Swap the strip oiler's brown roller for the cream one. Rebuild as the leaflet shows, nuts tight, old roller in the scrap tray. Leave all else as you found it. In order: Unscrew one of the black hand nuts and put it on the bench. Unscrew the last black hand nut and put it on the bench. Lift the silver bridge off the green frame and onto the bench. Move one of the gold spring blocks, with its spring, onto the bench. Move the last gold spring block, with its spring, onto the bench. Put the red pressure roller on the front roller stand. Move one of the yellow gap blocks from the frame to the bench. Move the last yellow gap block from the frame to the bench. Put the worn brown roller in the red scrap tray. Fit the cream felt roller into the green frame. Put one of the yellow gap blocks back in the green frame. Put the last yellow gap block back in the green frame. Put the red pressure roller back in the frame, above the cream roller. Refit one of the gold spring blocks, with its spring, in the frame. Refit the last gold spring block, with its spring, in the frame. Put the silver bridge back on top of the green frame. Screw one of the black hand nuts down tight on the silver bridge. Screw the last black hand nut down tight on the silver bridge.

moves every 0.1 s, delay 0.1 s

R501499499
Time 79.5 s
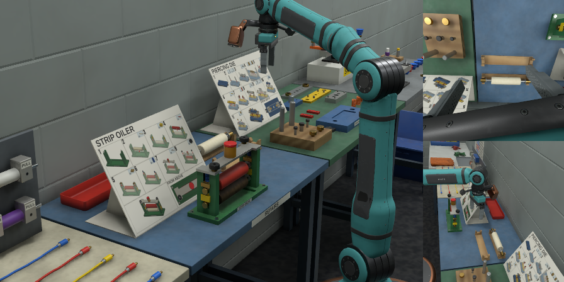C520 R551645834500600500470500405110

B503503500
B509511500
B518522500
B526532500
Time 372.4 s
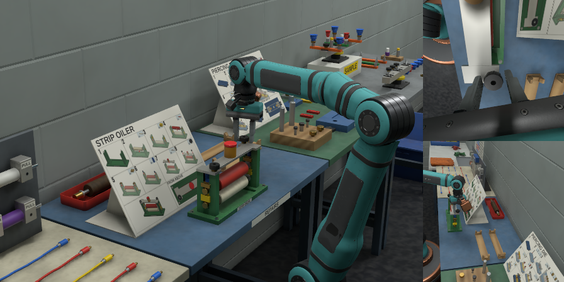C520 R528687762500600500401500515040

R501499499500434501500
R501499500500434500500
R501499500500435500500
R501499500500435500500
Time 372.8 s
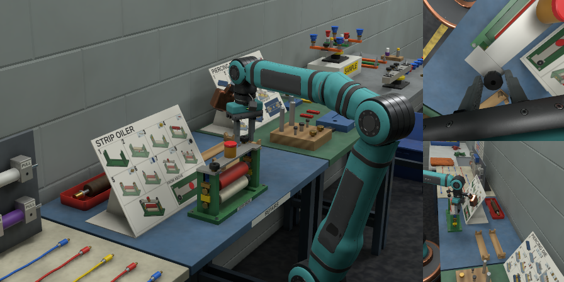C520 R528687762501600500422500437040

R501499500500435501500
R501499499500434501500
R502499499500434500500
R501499499500435500500
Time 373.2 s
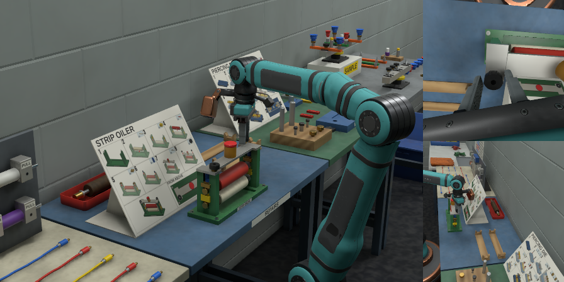C520 R528687762500600501494501400040

R501499500500435500500
R501499500499435500500
R501499500500434500500
R501499500500434500500
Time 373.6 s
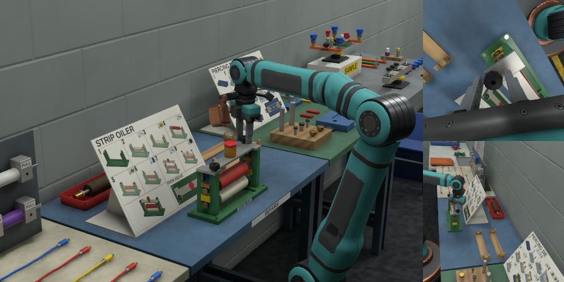C520 R528687762500600500570501428040

R501499500500434500500
R501500500500435499500
R501500500500435499500
R501499499500439499500
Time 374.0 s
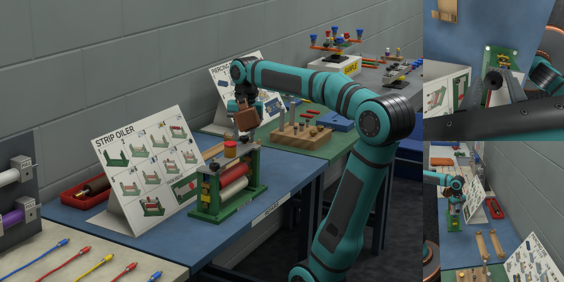C520 R528687762500600500600500503040

R501499499500458500500
R501499500500479500500
R501499500
R501499500500500500460
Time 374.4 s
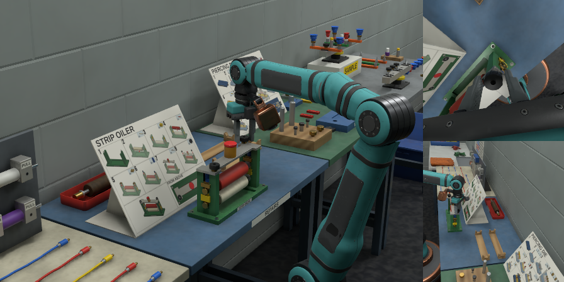C520 R528687762500600500591500541040

hold
hold
hold
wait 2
R501499500500523500500
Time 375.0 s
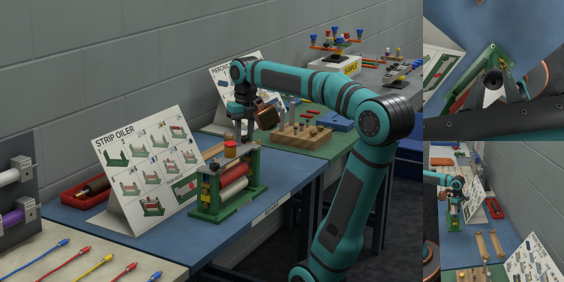C520 R528687762500600500592500540031

R501499500500546500500
R501499500500562500500
R501499500500564500500
R501499500500565500500
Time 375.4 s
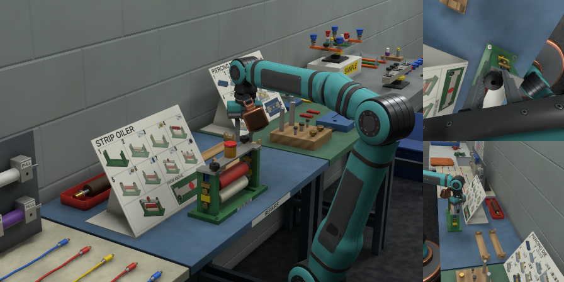C520 R528687762500600500599500485031

R501499500500565500500
R501499500500566500500
R501499500500566500500
R501499500500566500500
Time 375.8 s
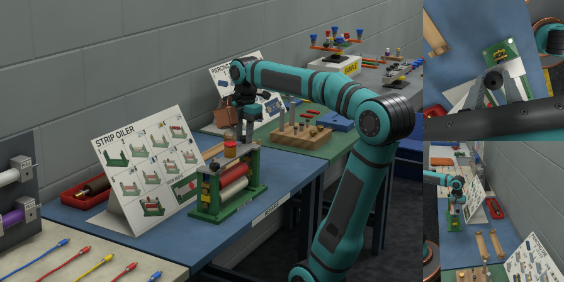C520 R528687762500600500556500417031

R501499500500565500500
R501499500500565500500
R501499500500565500500
R501499500500566500500
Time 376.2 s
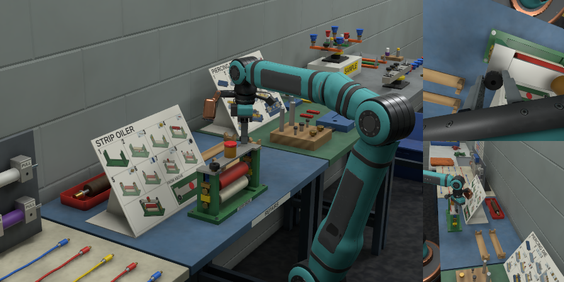C520 R528687762500600500476500403031

R501499500500566501500
R501499500500566501500
R501499500500565501500
R501499500500565500500
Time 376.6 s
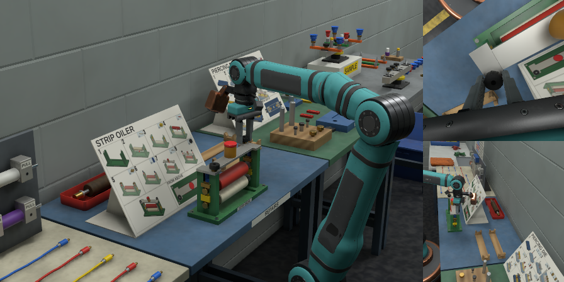C520 R528688762500600500412500452031

R501499500500565500500
R501499500500566501500
R501499500500566500500
R501499500500566500500
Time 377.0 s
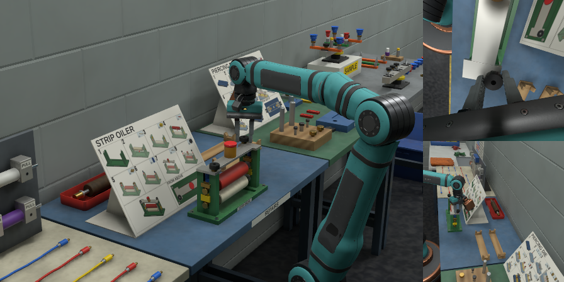C520 R528688762500600500405500533031

R501499500500565500500
R501499500500565500500
R501499500500565500500
R501499500500566500500
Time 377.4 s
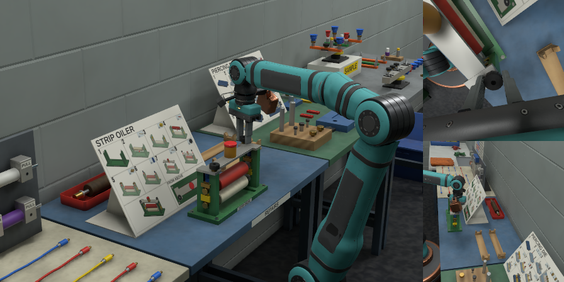C520 R528688762500600500460500592031

R501499500500566500500
R501499500500566500500
R501499500500562500500
R501499500500542500500
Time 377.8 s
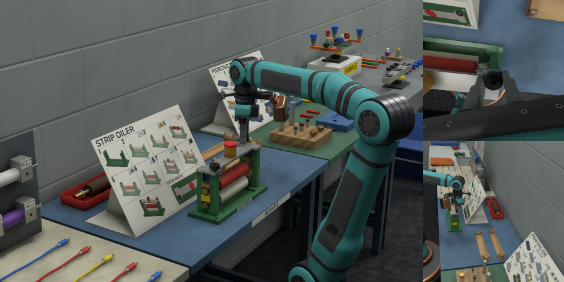C520 R528688762500600500541500591031

R501499500500520500510
R501499500500506500509
hold
hold
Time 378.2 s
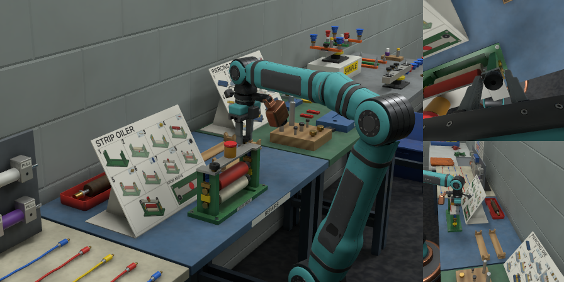C520 R528688762500600500565500576040

hold
hold
R501500499500476500500
R501500499500453500500
R501499499500438500500
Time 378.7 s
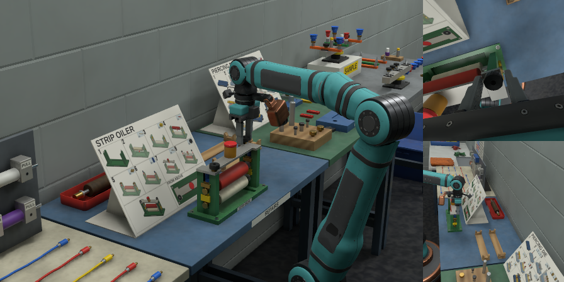C520 R528688762500600500543500590040

R501499500501435500500
R501499500501434500500
R501499500501434500500
R501499499500435500500
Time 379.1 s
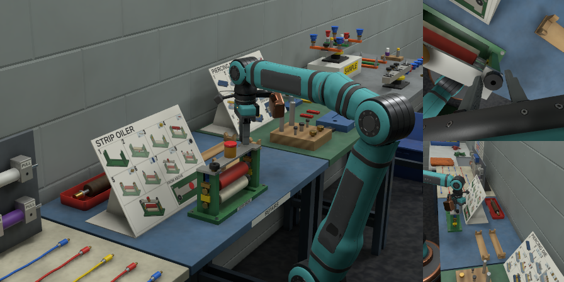C520 R528688762500600500463500593040

R501499499500435500500
R501499500500434500500
R501499500500434501500
R501499500500434501500
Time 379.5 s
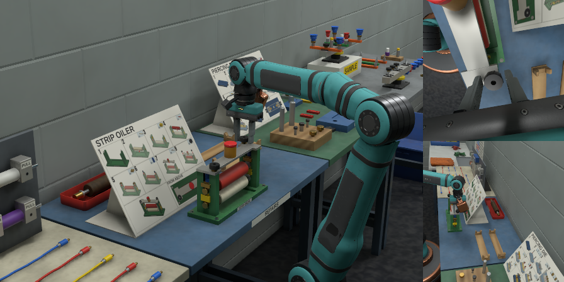C520 R528688762500600500406500535040

R501499499500435501500
R501499499501435500500
R501499500501435500500
R501499500500434500500
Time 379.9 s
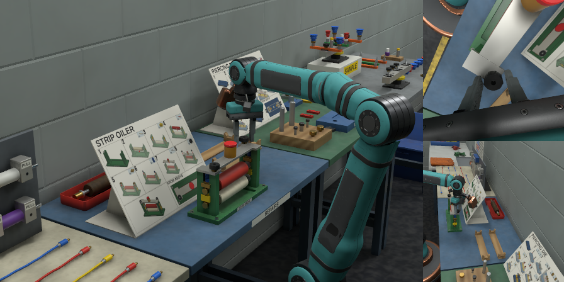C520 R528688762500600500411501454040

R501499500500434500500
R501499500499435500500
R501499499500435500500
R501499500499435500500
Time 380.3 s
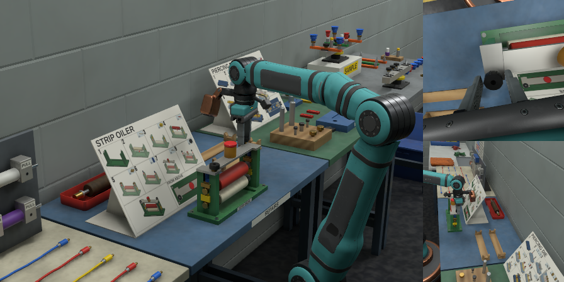C520 R528688762501600500474501403040

R501499500500434501500
R501499500499434500500
R501499499500434500500
R501499499500435500500
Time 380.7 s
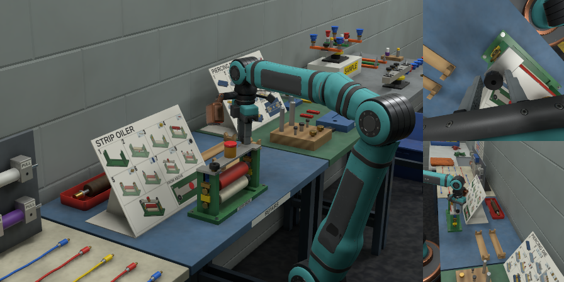C520 R528688762500600500554500416040

R501499500500435500500
R501500500500435500500
R501500500500434499500
R501499500500434499500
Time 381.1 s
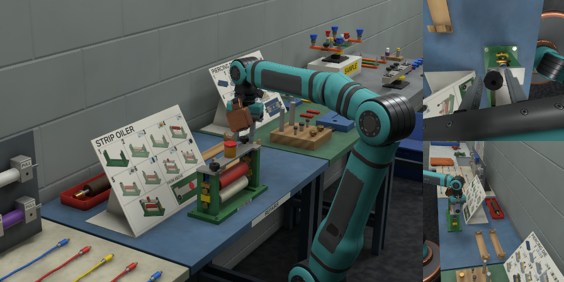C520 R528688762499600500599501483040

R501499500500438499500
R501499500500458500500
R501499499500480500500
R501499499
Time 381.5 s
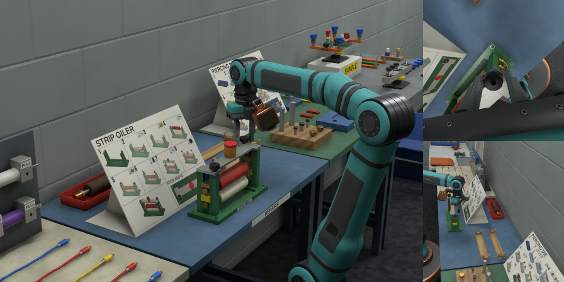C520 R528688762500600500592500540040

R501499499500499500460
R501499500500500500500
hold
hold
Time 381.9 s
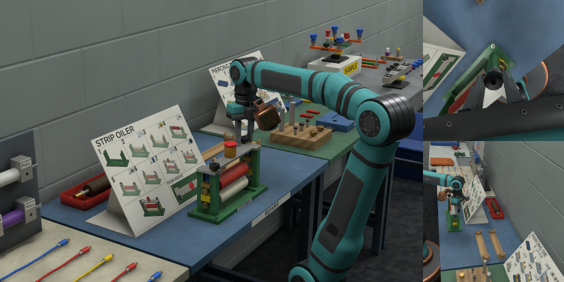C520 R528688762500600500591500541031

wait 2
R501499500500521500500
R501499500500542500500
R501499500500556500500
R501499500500558500500
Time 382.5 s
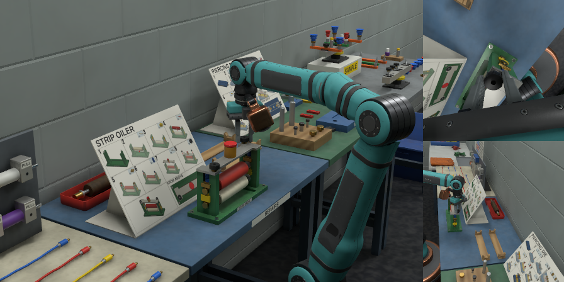C520 R528688762500600500600500501031

R501499500500559500500
R501499500500559500500
R501499500500559500500
R501499500500559500500
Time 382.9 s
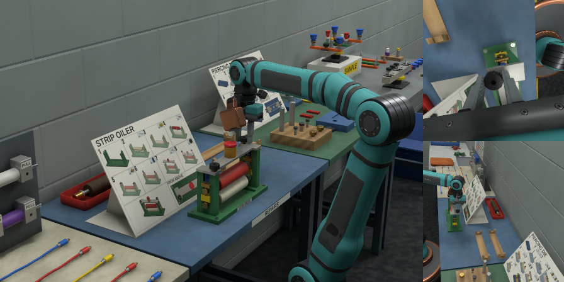C520 R528688762500600500574500432031

R501499500500559500500
R501499500500559500500
R501499500500559500500
R501499500500559501500
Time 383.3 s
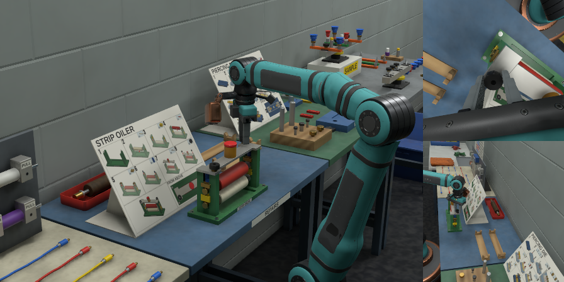C520 R528688762500600500508500400031

R501499500500559501500
R501499500500558501500
R501499500500558500500
R501500500500559500500
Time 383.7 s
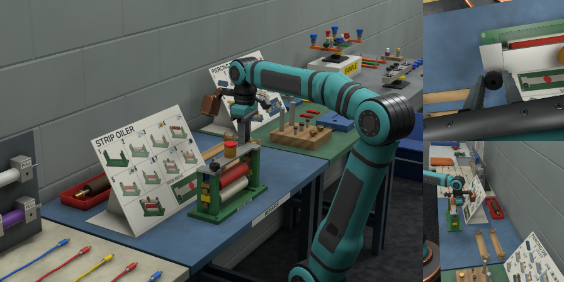C520 R528688762500600500438500421031

R501500500500559501500
R501500500500556501500
R501500500500539500500
hold
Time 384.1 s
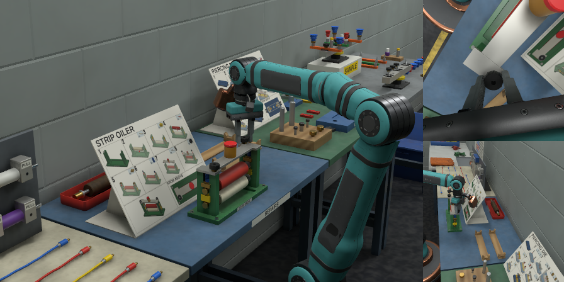C520 R528688762500600500403500476031

hold
hold
hold
R501499499500517500500
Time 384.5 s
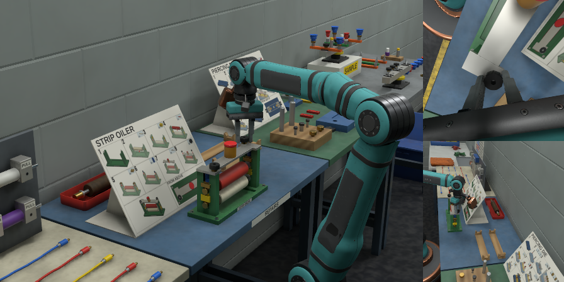C520 R528688762500600500402500480031

R501499499500532500500
R501499499500543500500
R501499500501545500500
R501499500501545500500
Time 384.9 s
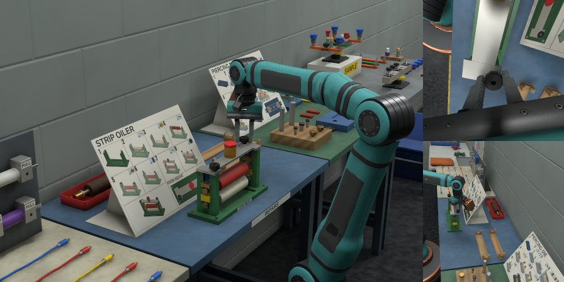C520 R528688762500600500403500524031

R501499500500543500500
R501499499500530500500
R501499500500515500500
R501499500500505500500
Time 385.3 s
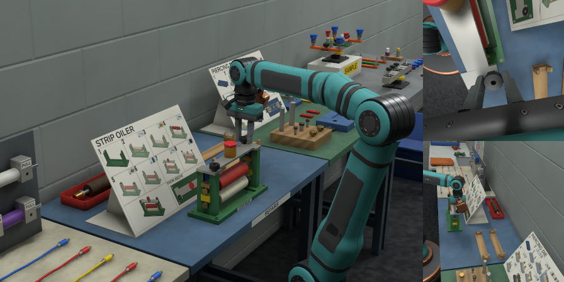C520 R528688762500600500419500559031

hold
hold
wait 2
R501499500500501500515
hold
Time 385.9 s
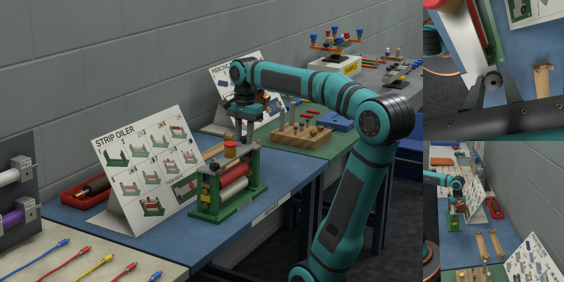C520 R528688762500600500420500560031

hold
hold
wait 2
R501492499
R502483499500500500540
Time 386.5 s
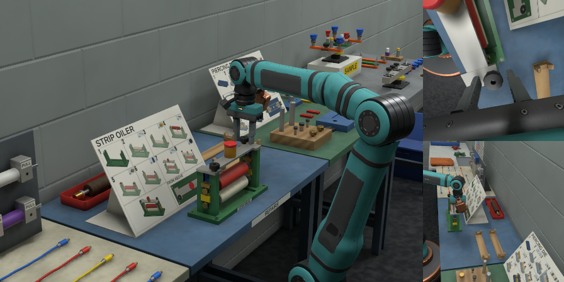C520 R528688762500600500420500560046

R505469496500500500540
R511458493500500500540
R521452487500500500539
R529452481
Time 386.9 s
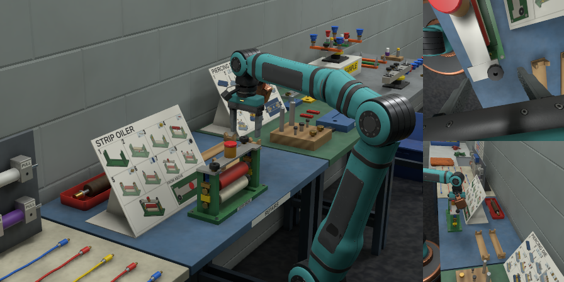C520 R530676761500600500420500560100

R533454478
R533456479
R526465483
R519476488
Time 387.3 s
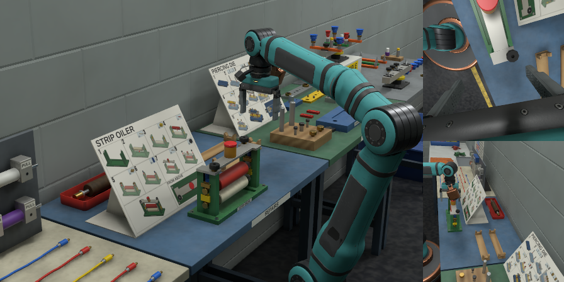C520 R541660753500600500420500561110

R510487494
hold
hold
hold
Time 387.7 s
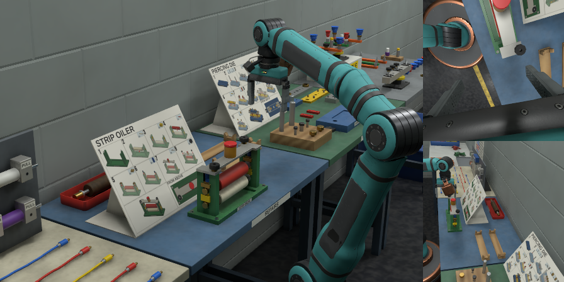C520 R545655751500600500420500560110

hold
hold
hold
hold
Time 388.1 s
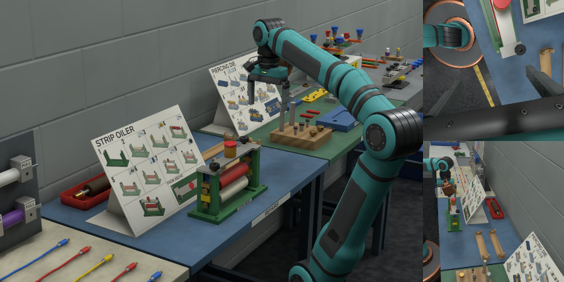C520 R545655751500600500420500560110

hold
hold
hold
hold
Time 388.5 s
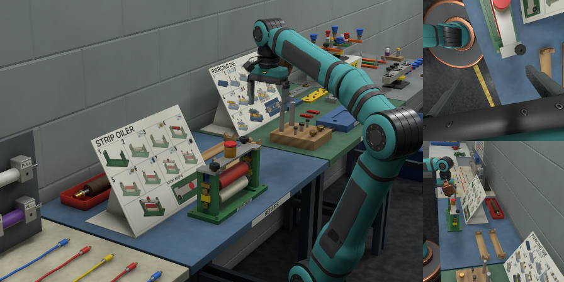C520 R545655751500600500420500560110

done
